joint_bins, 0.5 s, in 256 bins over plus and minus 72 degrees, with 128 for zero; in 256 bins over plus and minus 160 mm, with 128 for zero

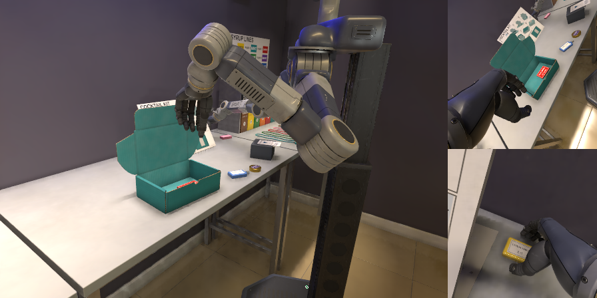R joints 43 50 -3 28 35 -40 -25, 615 -564 907, 22 17 -96, 86 -49 12, 69, tips 15 5 124, 21 89 125, 4 89 125, -12 89 122, -27 91 108. L joints 93 66 -55 98 -74 103 128, 349 386 1191, 5 -8 -100, -53 84 -9, 29, tips 15 -25 124, 21 -69 126, 4 -69 125, -12 -70 121, -27 -72 109. Torso joints 720. Base. Camera 146 1057 1368, 19 -93 -31, -98 -21 4

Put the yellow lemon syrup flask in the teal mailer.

128 128 128 126 129 130 126 183 128 128 128 128 128 128 128 128 128 128 128 128 128 128 128 128 128 128 128 128 128 128 79 128 128 128 128 128 128 128 128 128 128 128 128 128 128 128 128 128 128 128
